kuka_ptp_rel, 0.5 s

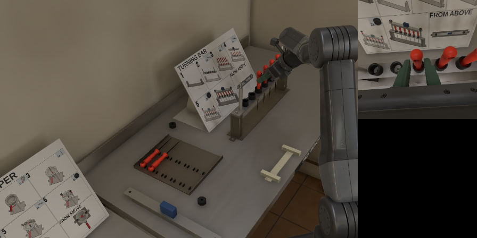R joints 10 42 61 42 53 111, 745 -44 182, 53 45 -72, 65 -76 0, 25. Torso joints 405. Base. Camera -460 473 962, 80 -11 -59, -20 -98 -9

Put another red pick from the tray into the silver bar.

PTP_REL {A1 0.22, A2 -12.54, A3 8.58, A4 -10.30, A5 6.12, A6 -3.89}
